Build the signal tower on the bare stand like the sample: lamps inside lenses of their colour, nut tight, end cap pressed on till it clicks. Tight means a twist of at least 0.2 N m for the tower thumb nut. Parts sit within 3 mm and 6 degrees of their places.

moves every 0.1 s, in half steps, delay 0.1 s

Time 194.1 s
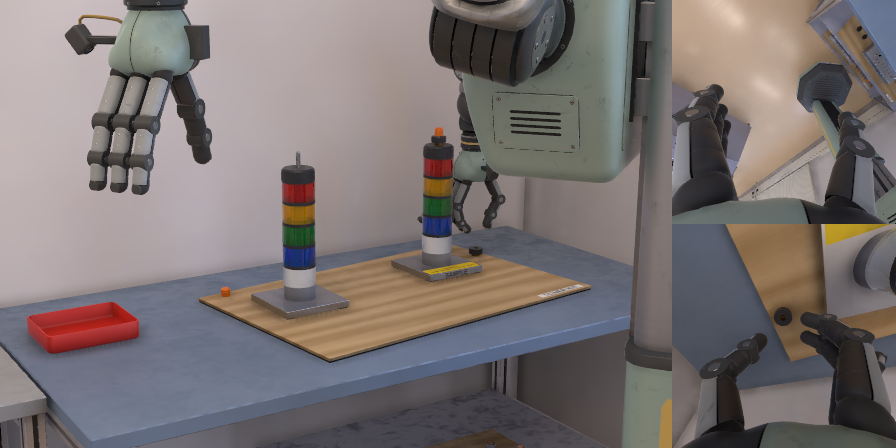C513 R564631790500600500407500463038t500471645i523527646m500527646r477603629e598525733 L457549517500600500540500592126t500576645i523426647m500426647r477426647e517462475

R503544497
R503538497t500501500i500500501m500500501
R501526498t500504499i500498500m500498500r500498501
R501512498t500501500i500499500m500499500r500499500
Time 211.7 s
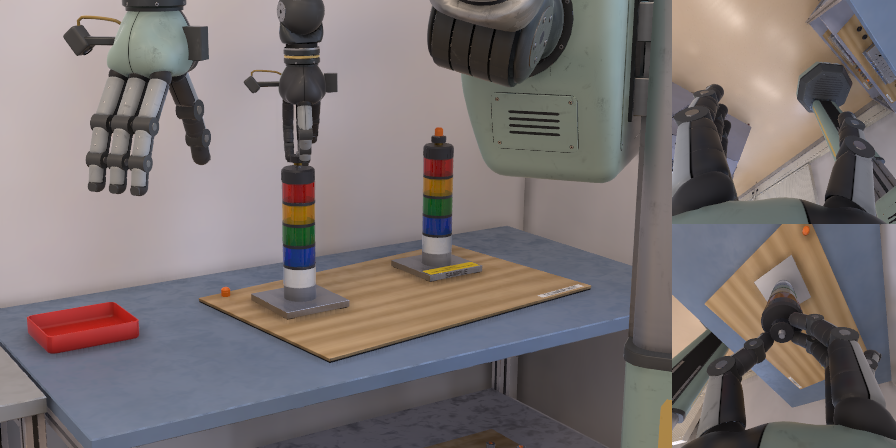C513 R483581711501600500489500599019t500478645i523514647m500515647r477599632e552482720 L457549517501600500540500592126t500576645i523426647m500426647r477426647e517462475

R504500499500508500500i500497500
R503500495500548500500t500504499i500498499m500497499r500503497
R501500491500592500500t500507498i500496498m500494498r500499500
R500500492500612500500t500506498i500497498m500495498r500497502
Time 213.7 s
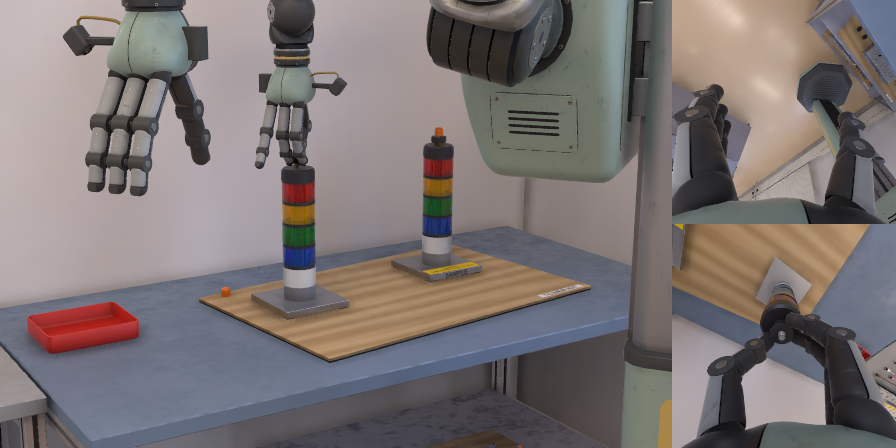C513 R479581711499600500456500410017t500480644i523511646m500515647r477585643e550490722 L457549517501600500540500592126t500576645i523426647m500426647r477426647e518462475

R511498509502616499500e503506503
R512498507500616500500e502500501
R514498504500616500500e502496499
R513498502500616500500e502498499
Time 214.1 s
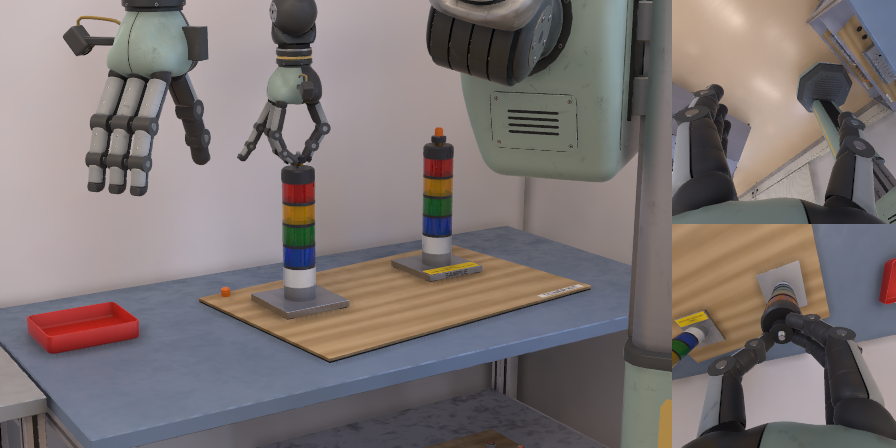C513 R480581712500600501403500476017t500480644i523511646m500515647r477585643e551490722 L457549517501600500540500592126t500576645i523426647m500426647r477426647e517462475

R515498500500616500500t500505499i500497499m500493498r500503498e502498499
R514498498499616498500t500502499i500499499m500498499r500501499e501504502
R511498496499608498500t500499500i500501500m500501500r500501500e499512504
R508498498500562500500e499508502
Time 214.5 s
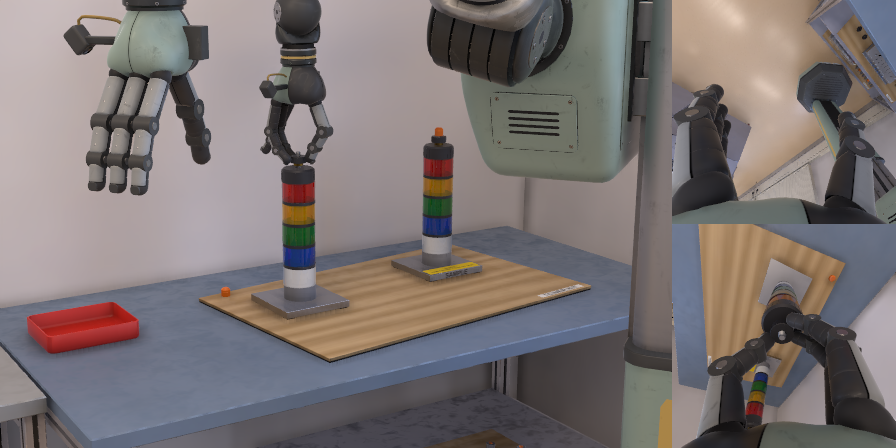C513 R482581712500600500418500558018t500480644i523512646m500516647r477583644e552490723 L457549517500600500540500592126t500576645i523426647m500426647r477426647e518462475

R504498499500512500500t500499500m500501500r500502499
R502498499500490500500t500499500i500501500
R502500499500480500500t500496500i500504500m500503500r500503498
R500500500500444500500t500493500i500510500m500508499r500507495
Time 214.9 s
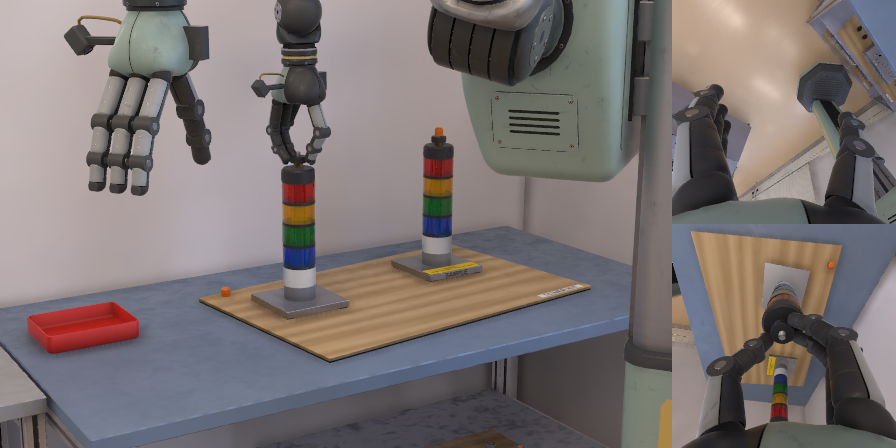C513 R482581712500600500426500567021t500479645i523514646m500517647r477585642e552491723 L457549517501600500540500592126t500576645i523426647m500426647r477426647e517462475

R496498501500406500500t500494500i500512499r500510493
R494498502500388500500t500497500i500508500m500505499r500508494e490482488
R496498499498386501500i500503500m500501500r500513490
R498498499498386501500t500502500r500509493e492478488
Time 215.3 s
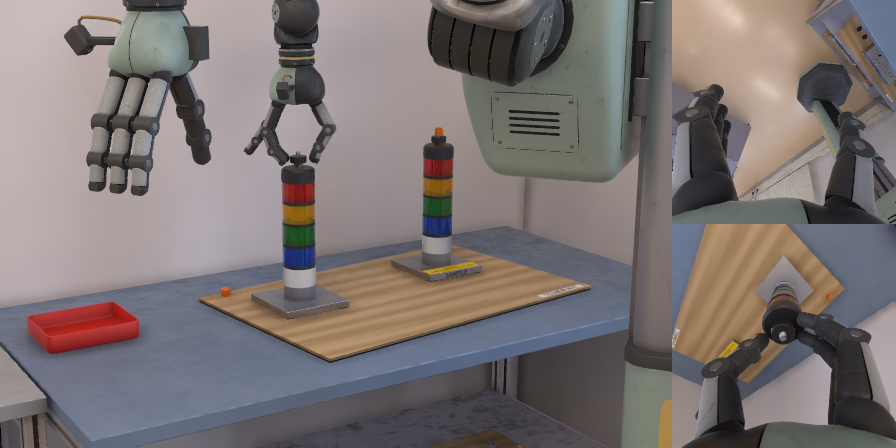C513 R481581712500600501400500504033t500473645i523524646m500524646r477591639e551489722 L457549517501600500540500592126t500576645i523426647m500426647r477426647e517462475

R498498499500388500500
R497498497501388502500
R498500494498386501500r500504497e493498496
R498498494498384501500r500504496
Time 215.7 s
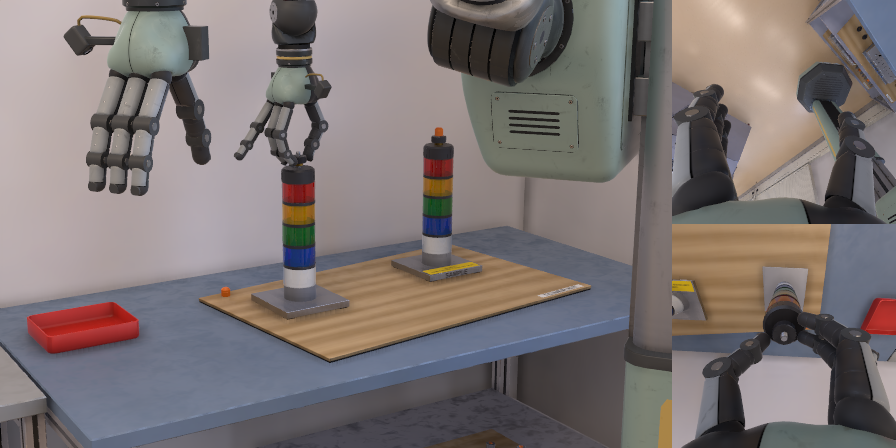C513 R480581712500600501430500428031t500475645i523524646m500523646r477598633e550485720 L457549517501600500540500592126t500576645i523426647m500426647r477426647e517462475

R500498494500384500500r500504496
R502498493500384500500e495502497
R504498493498384501500
R505500494498386501500e499506502
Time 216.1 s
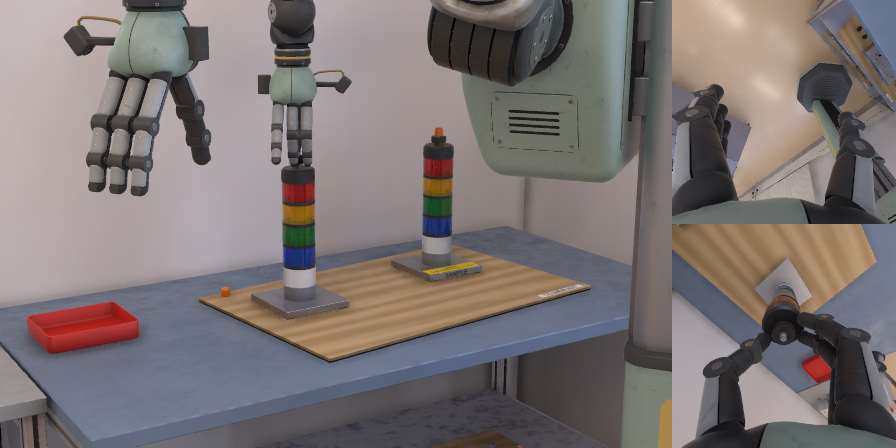C513 R479581710500600500510500400031t500475645i523524646m500523646r477602630e549484719 L457549517501600500540500592126t500576645i523426647m500426647r477426647e517462475

R505498494501386502500
R506500494500384500500e500500500
R509498495498386501500e500502500
R510498497498386501500e502498499
